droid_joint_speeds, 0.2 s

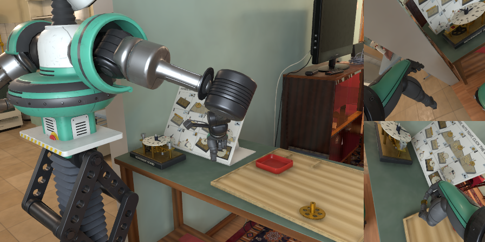R joints 46 67 -80 111 56 -31 9, 407 -199 897, 0 -1 -100, 74 67 0, 3, tips 17 33 106, 18 58 108, 7 45 63, -10 43 56, -22 42 51. L joints -57 20 37 138 45 -54 -8, 229 381 941, 0 1 -100, -100 0 0, 96, tips 15 12 123, 21 -106 124, 4 -106 125, -13 -107 122, -28 -104 102. Torso joints 397. Base. Camera -470 -890 1390, 69 66 -29, 68 -73 -5

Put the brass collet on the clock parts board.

[-0.01, 0.34, -0.12, -0.33, 1.01, 0.42, -1.13, 1.00, 0.000, 0.000, 0.000, 0.000, 0.000, 0.000, 0.000, 0.000, 0.000, 0.000, 0.000, 0.000, 0.000, 0.000, 0.000, 0.00, 0.00, 0.00, 0.00, 0.00, 0.00, 0.00, 0.00, 0.000, 0.000, 0.000, 0.000, 0.000, 0.000, 0.000, 0.000, 0.000, 0.000, 0.000, 0.000, 0.000, 0.000, 0.000, 0.000, 0.000, 0.000, 0.00]
